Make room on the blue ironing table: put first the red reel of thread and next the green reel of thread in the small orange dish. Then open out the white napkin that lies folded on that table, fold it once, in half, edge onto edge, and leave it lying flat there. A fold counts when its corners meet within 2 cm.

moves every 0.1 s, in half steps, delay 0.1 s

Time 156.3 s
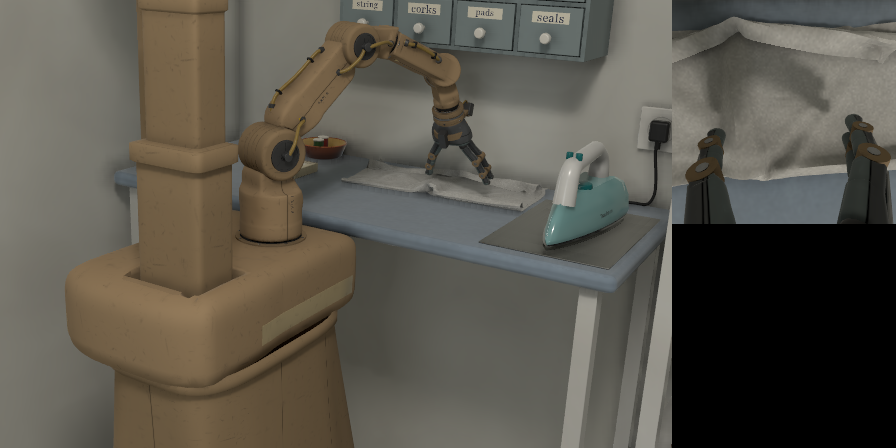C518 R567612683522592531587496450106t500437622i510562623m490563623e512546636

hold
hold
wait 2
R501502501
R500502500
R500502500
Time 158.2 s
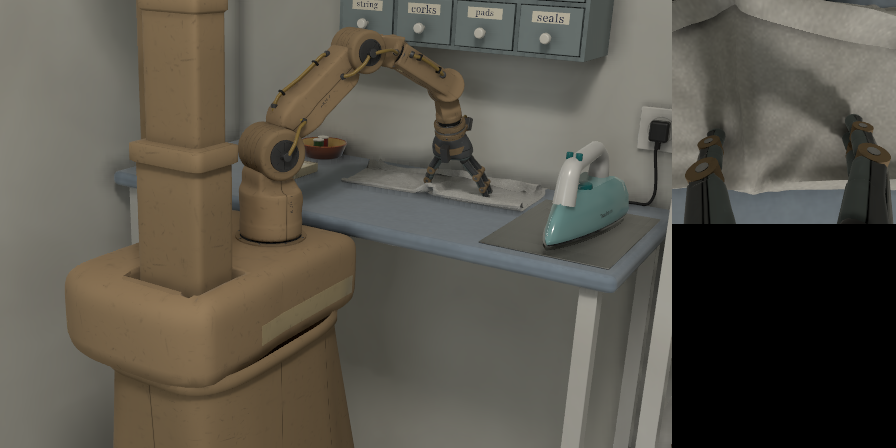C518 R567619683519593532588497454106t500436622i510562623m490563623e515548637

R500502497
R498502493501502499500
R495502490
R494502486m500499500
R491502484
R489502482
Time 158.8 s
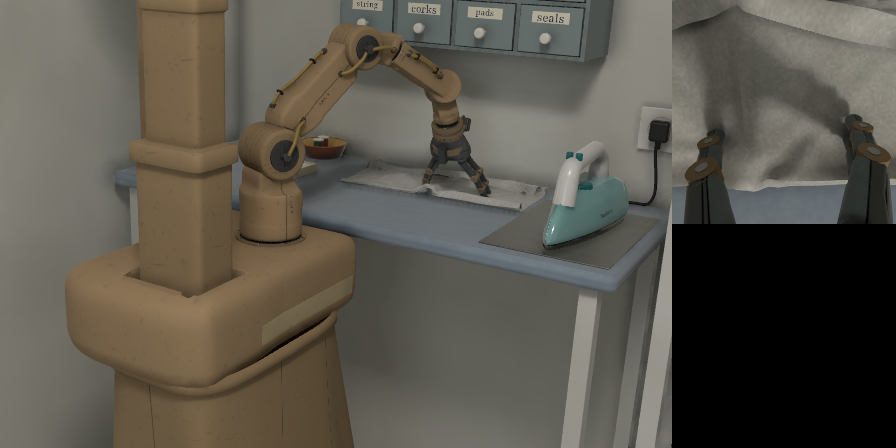C518 R566619681520592532588497453106t500436622i510562623m490563623e513546635

R490502481
R492502482
R492502485
R492502485
R495502488m500499501
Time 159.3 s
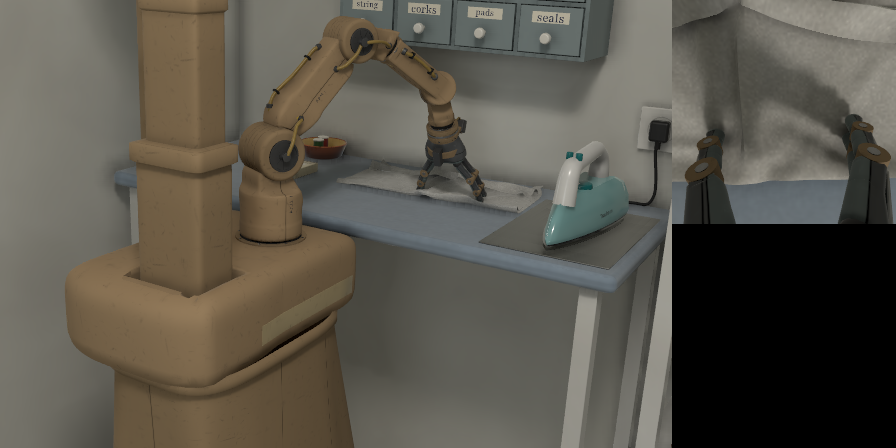C518 R563619676520592532588497453106t500436622i510562623m490563623e511543633

R497502492
R498502496
Rt500501501
hold
hold
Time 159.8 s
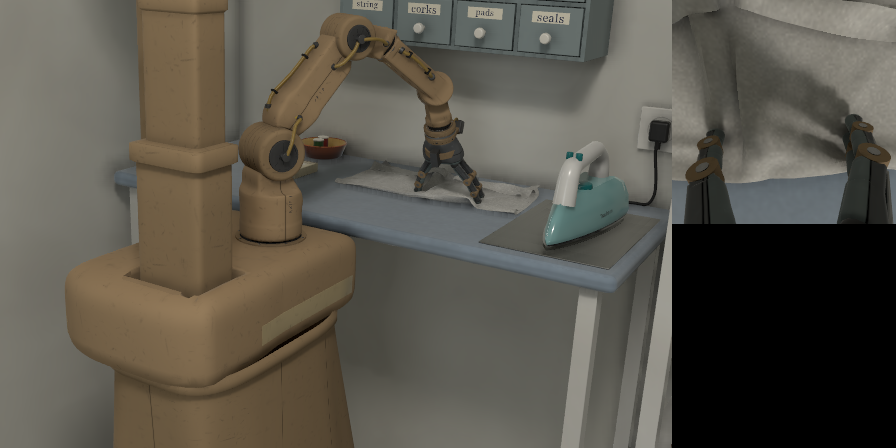C518 R562619674520592532588497453106t500436622i510562623m490563623e510542632

hold
Rt500501500
hold
R500488500t500506500i500494500m500494500
R500460500500498500500t500511500i500489500m500488500
R495444509498486496500t500511500i500488500
R483444525497466489500t500510499i500489499m500490499
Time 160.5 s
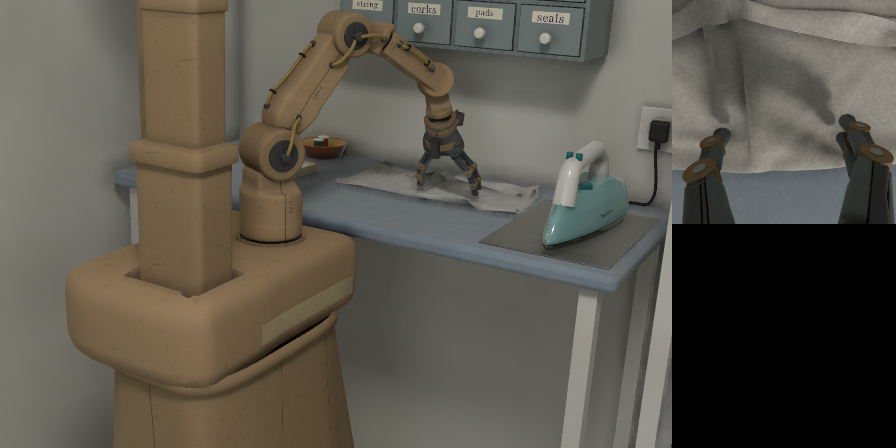C518 R561613674520592532589497454096t500444623i510555624m490555624e509541631

R474460538495452482500t500508500i500489500m500490500
R469482544495446479500t500506500i500489500m500489500
R467494546496442478500t500506500i500488500m500488500
R467498546496442478500t500506500i500488500m500489500
R467498546496444478500t500507500i500489500m500489500
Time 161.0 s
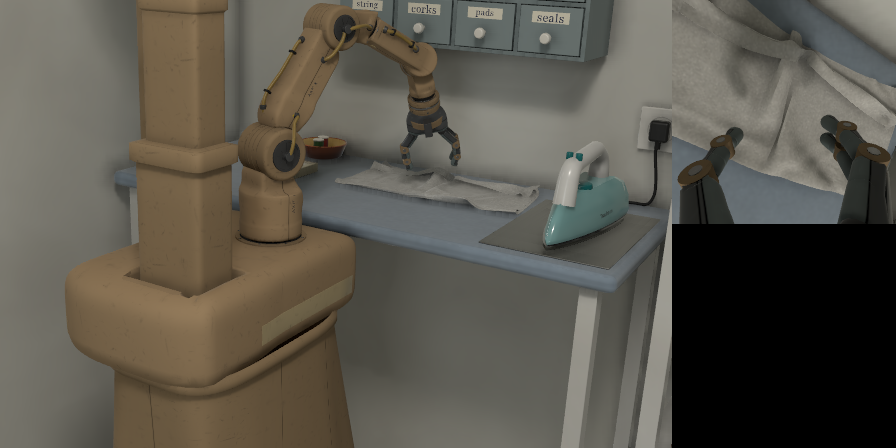C518 R553606685520590537598478500070t500455623i510539623m490540623e503538632

R467498546496444475500t500508500i500495500m500495500
R466498545496442475500t500508500i500496500m500495500
R466498545496444475500t500508500m500496500
R467498546497444473500t500501500i500499500m500499500
R467498546495444472500t500502499i500494499m500494499
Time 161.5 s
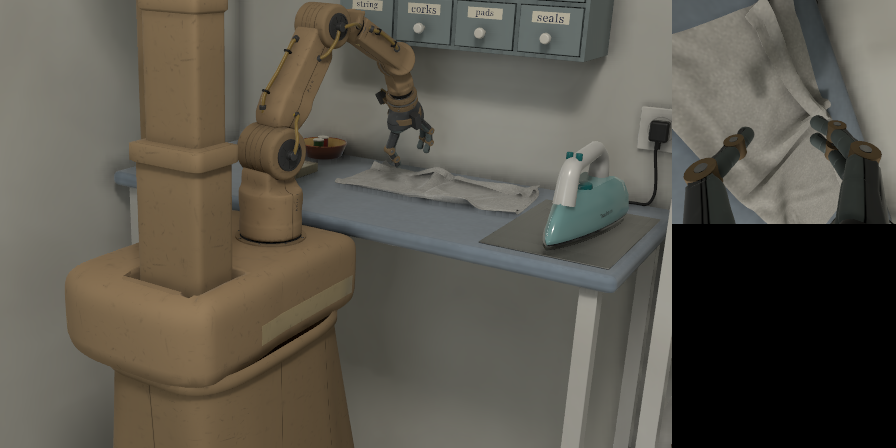C518 R544606698521587544575457550051t500465623i510530623m490531623e499538635

R469498544495446472500t500502500i500499500m500499500
R469498544497446470500i500499500m500498500
R469500544495446469500t500508499i500496499m500496499
R466498545495448469500t500501500i500501500m500501500
R467498546495448469500t500502500m500501500
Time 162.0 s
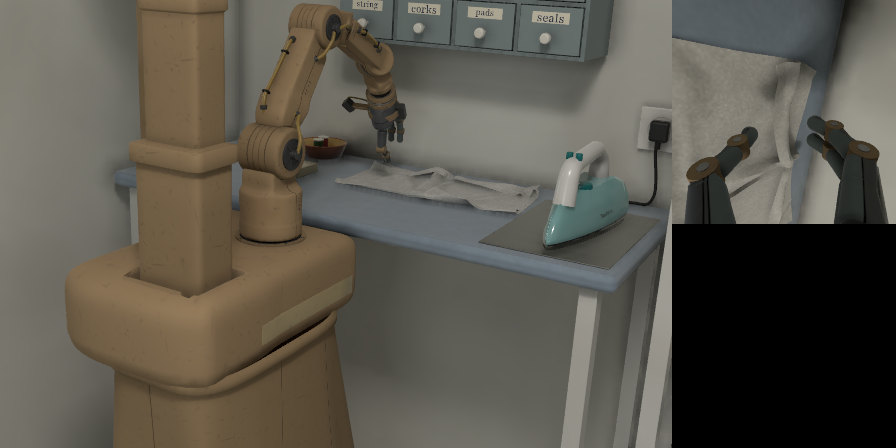C518 R534605711521584550526446580043t500470622i510527623m490527623e496539639

R469498544495448469500
R469498544495448466500
R466496545496448465500
R471506541495454469500
R481522534497464476500
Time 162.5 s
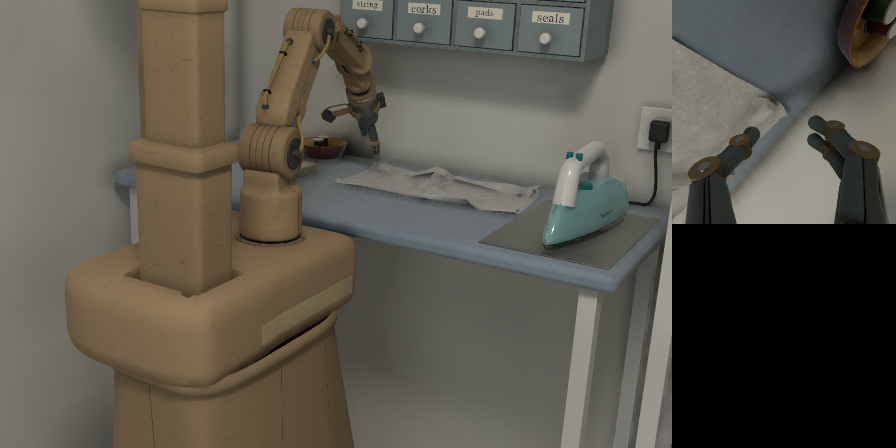C518 R525605723521580556469451581044t500470622i510529623m490529623e494541645

R489536525498478485500
R498542511500490494500
R503538505
R504528501
R501518499
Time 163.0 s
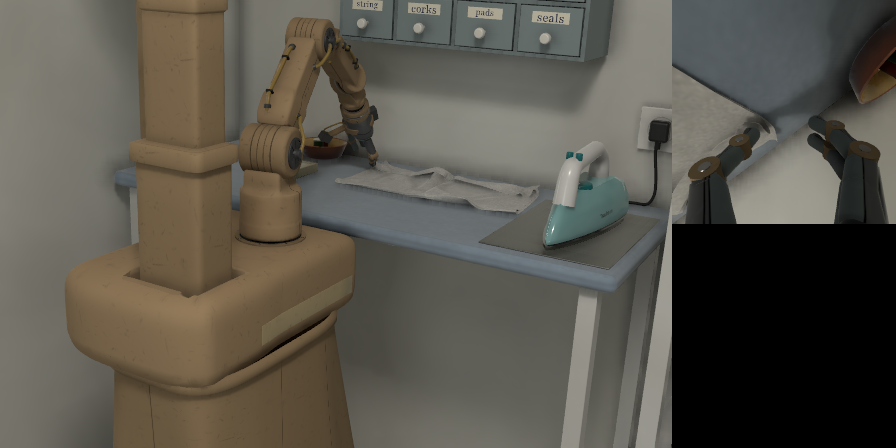C518 R523614728520579558453456576044t500470622i510529623m490529623e494545650

hold
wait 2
R503500500
R503502500
hold
hold
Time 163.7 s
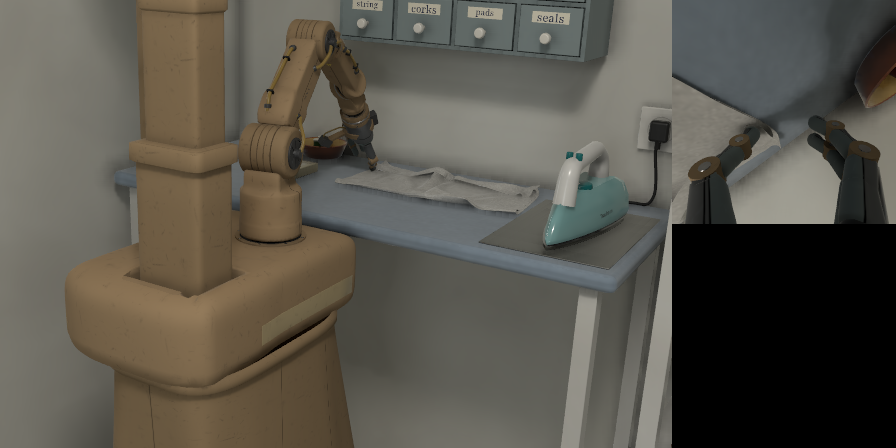C518 R523616728520579558453456576044t500470622i510529623m490529623e494546651

hold
hold
R501502501
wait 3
R499502501t500499499
R495502503
R492502506
